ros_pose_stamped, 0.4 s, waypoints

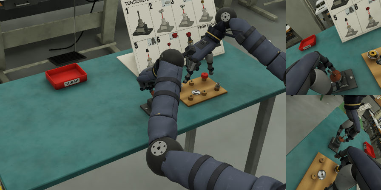R 663 -169 79, 0 0 -100, 21 98 0, 69, tips 15 -12 123, 15 101 125, 6 43 74, -10 40 66, -21 39 60. L 701 1 65, 1 -17 -98, -100 0 -1, 17, tips 15 -25 124, 15 -68 125, 6 -45 64, -10 -42 58, -22 -42 52. Base. Camera -95 804 852, 60 -56 -58, -67 -74 3
right_pose: {position: {x: 0.6633, y: -0.1687, z: 0.0787}, orientation: {x: -0.104, y: -0.995, z: -0.001, w: 0.002}}
right_gripper: {position: 0.0693}
right_thumb: {thumb_x: 0.0148, thumb_y: -0.0120, thumb_z: 0.1230}
right_index: {index_x: 0.0150, index_y: 0.1014, index_z: 0.1250}
right_middle: {middle_x: 0.0061, middle_y: 0.0432, middle_z: 0.0741}
right_ring: {ring_x: -0.0102, ring_y: 0.0404, ring_z: 0.0658}
right_little: {little_x: -0.0215, little_y: 0.0387, little_z: 0.0596}
left_pose: {position: {x: 0.7009, y: 0.0010, z: 0.0650}, orientation: {x: 0.705, y: -0.703, z: 0.065, w: 0.060}}
left_gripper: {position: 0.0166}
left_thumb: {thumb_x: 0.0147, thumb_y: -0.0249, thumb_z: 0.1242}
left_index: {index_x: 0.0150, index_y: -0.0682, index_z: 0.1254}
left_middle: {middle_x: 0.0064, middle_y: -0.0448, middle_z: 0.0640}
left_ring: {ring_x: -0.0104, ring_y: -0.0416, ring_z: 0.0575}
left_little: {little_x: -0.0217, little_y: -0.0416, little_z: 0.0520}
base: {forward: 0.0000, left: 0.0000, turn_left: 0.000}

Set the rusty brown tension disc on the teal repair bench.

right_pose: {position: {x: 0.6634, y: -0.1687, z: 0.0785}, orientation: {x: -0.104, y: -0.995, z: -0.001, w: 0.002}}
right_gripper: {position: 0.0492}
right_thumb: {thumb_x: 0.0149, thumb_y: 0.0040, thumb_z: 0.1233}
right_index: {index_x: 0.0150, index_y: 0.0904, index_z: 0.1250}
right_middle: {middle_x: 0.0061, middle_y: 0.0432, middle_z: 0.0742}
right_ring: {ring_x: -0.0103, ring_y: 0.0401, ring_z: 0.0650}
right_little: {little_x: -0.0211, little_y: 0.0387, little_z: 0.0598}
left_pose: {position: {x: 0.7002, y: 0.0009, z: 0.0689}, orientation: {x: 0.706, y: -0.703, z: 0.064, w: 0.060}}
left_gripper: {position: 0.0015}
left_thumb: {thumb_x: 0.0158, thumb_y: -0.0334, thumb_z: 0.1226}
left_index: {index_x: 0.0160, index_y: -0.0607, index_z: 0.1237}
left_middle: {middle_x: 0.0064, middle_y: -0.0449, middle_z: 0.0640}
left_ring: {ring_x: -0.0101, ring_y: -0.0414, ring_z: 0.0578}
left_little: {little_x: -0.0210, little_y: -0.0407, little_z: 0.0525}
